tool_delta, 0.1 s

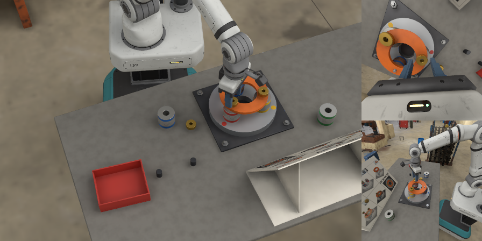R 123 1436 1057, 0 100 0, -52 0 -86, 46. Camera 1559, -2 83 56, 100 2 0

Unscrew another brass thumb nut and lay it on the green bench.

R500500519500500501500
